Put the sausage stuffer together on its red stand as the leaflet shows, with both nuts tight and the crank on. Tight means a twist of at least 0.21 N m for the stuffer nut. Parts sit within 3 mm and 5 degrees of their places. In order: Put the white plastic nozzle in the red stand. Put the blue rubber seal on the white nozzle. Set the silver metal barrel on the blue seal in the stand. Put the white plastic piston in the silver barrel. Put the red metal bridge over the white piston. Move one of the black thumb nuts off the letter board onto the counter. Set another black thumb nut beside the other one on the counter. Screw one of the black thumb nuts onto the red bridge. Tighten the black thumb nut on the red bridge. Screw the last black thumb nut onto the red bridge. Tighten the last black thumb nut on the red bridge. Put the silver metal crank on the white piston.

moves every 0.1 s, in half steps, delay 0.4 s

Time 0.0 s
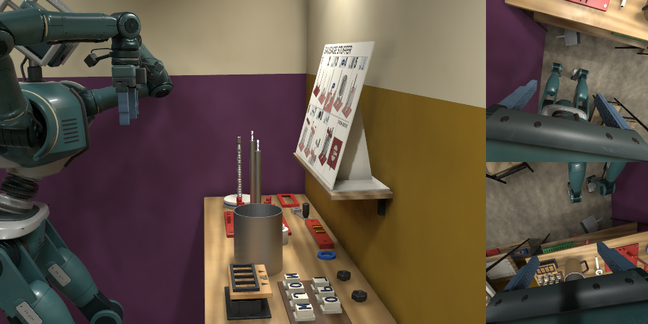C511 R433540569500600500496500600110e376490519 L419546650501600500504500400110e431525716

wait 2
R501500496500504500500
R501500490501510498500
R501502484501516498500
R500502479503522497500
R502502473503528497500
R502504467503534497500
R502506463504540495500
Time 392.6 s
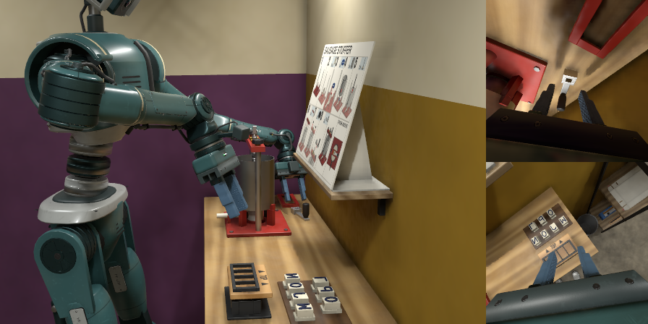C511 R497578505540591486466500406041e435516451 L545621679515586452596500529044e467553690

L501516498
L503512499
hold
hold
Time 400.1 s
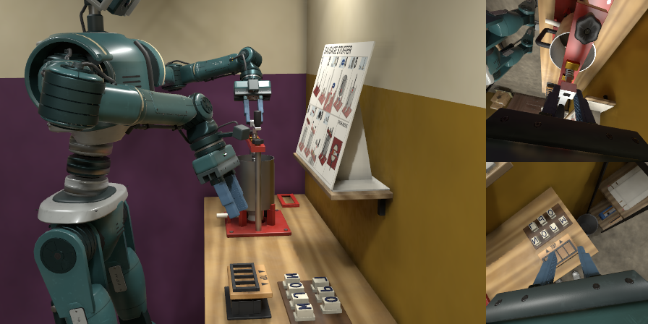C511 R497578505540591486466500406041e435515451 L510552650504586449600500508027e443520714

L500506500
L500508500
L500510500
L500510500
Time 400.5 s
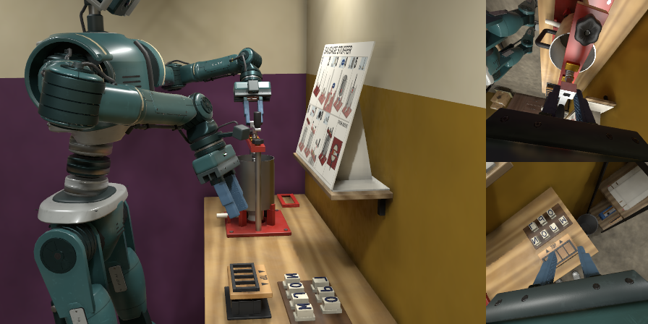C511 R497578505540591486466500406041e435515451 L510553650504586449600500508027e443520714

L500510500
L500510500
L500510500
L500510500
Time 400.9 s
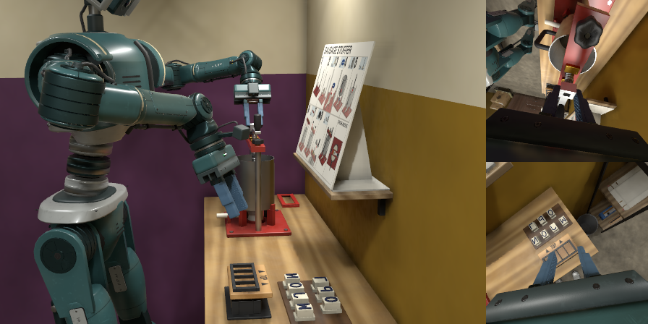C511 R497578505540591486466500406041e435515451 L510555650504586449600500508027e443519714

L500510500
L500512500
L500500500
hold
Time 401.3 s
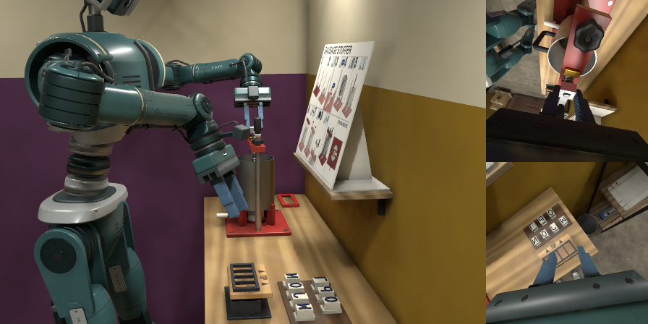C511 R497578505540591486466500406041e435515451 L510557650504586449600500508027e442519714

hold
L500500500
hold
hold
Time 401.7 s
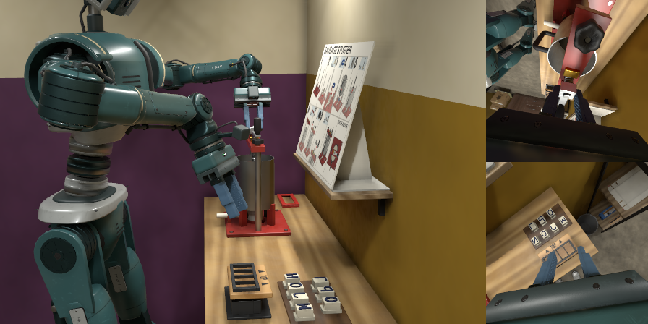C511 R497579505540591486466500406041e435515451 L510557650504586449600500508027e442519714

hold
L500502500
L500504500
L500506500
L500508500
L500510500
hold
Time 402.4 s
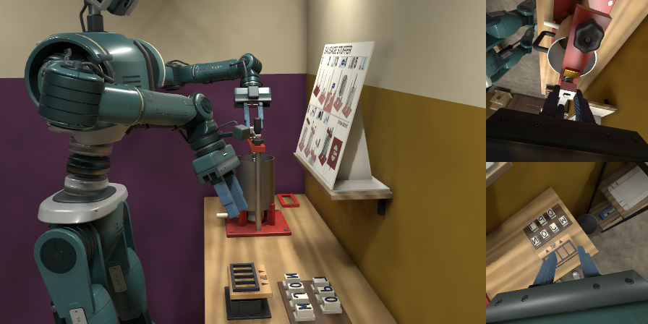C511 R497578505540591486466500406041e435515451 L510557650504586449600500508027e442519714

L500512500
hold
L500514500
hold
L502500501500500500500
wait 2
L500500500
hold
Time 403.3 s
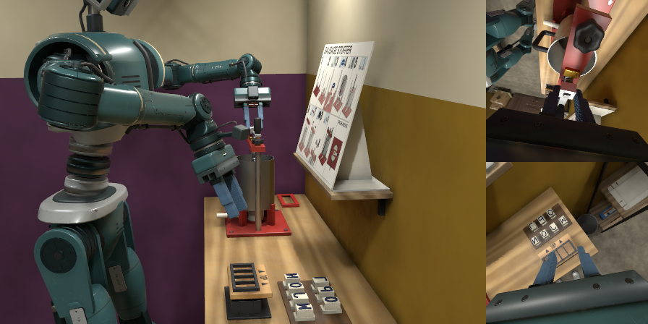C511 R497578505540591486466500406041e435515451 L510557650505586449600499508027e442519714

hold
L500502500502500501523
hold
hold
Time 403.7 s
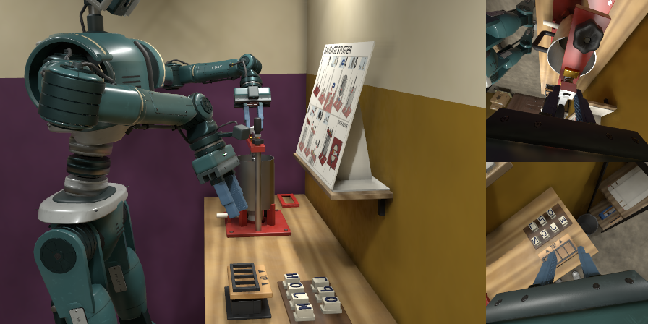C511 R497578505540591486466500406041e435516451 L510557650505586449600499508027e442519714

hold
hold
hold
hold
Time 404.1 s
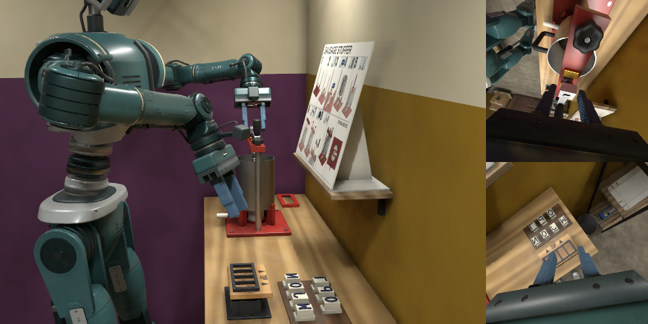C511 R497578505540591486466500406041e435515451 L510557650505586450600500508045e442519714

hold
L500498500
L499490504
L498480508
L496464511
L498454514
L496450511
L496450507502498501519
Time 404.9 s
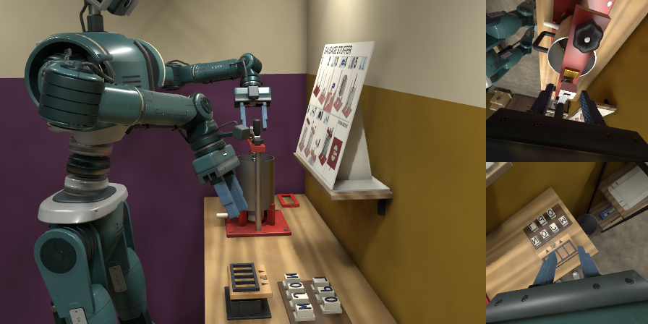C511 R497578505540591486466500406041e435515451 L510556651505586450600500508050e442518714

L486450504504496501500
L475450505504492501500
L465458505504490501500
L459466504504488501500
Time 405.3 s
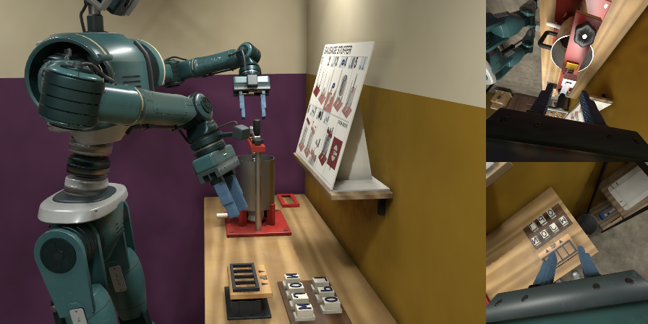C511 R497578505540591486466500406041e435515451 L509547653505586450600499508050e442517715

L457470497504484501500
L457470490502480501500
L458476486500480500500
L459482483500482500500
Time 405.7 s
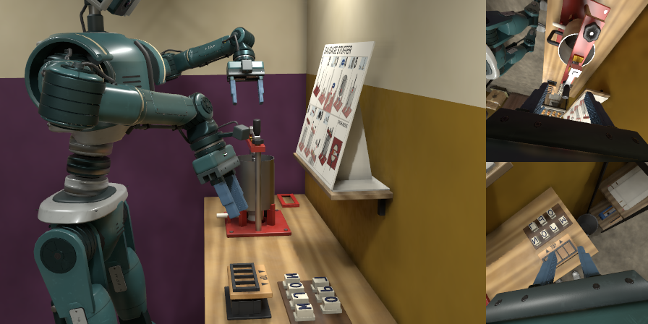C511 R497578505540591486466500406041e435515451 L503536654507588453599500515069e434503716

L469488486502486501500
L480496491502492501500
L491500495500496500500
hold
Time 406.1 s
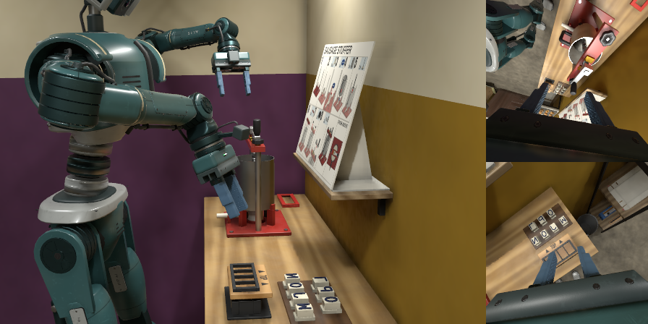C511 R497578505540591486466500406041e435515451 L495531652513589456596500527069e423492714

hold
hold
hold
hold
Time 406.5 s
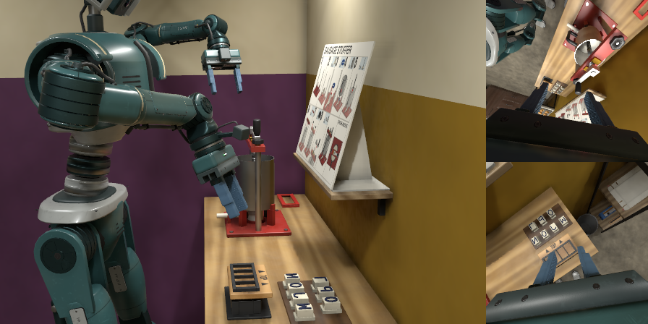C511 R497578505540591486466500406041e435515451 L490529650516589458594499535069e417488712

hold
hold
hold
hold
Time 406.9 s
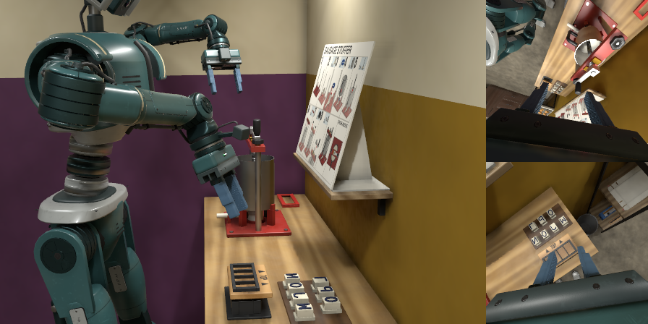C511 R497578505540591486466500406041e435515451 L490529650516589458594499535069e417488712

hold
hold
hold
